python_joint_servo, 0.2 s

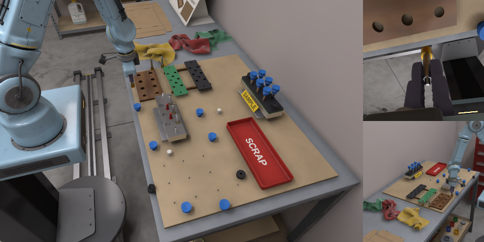R joints -30 34 3 131 -11 17 34, 380 203 103, 0 0 -100, 0 -100 0, 8. Torso joints 530. Base. Camera 368 -617 683, 18 66 -73, 96 -27 -2
arm.servo_j([-0.520, 0.588, 0.055, 2.290, -0.192, 0.303, 0.602])
arm.gripper.move(0.008)
torso.move(0.530)
base.move(0.000, 0.000, 0.000)

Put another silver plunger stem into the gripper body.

arm.servo_j([-0.350, 0.522, 0.109, 2.313, -0.268, 0.361, 0.522])
arm.gripper.move(0.000)
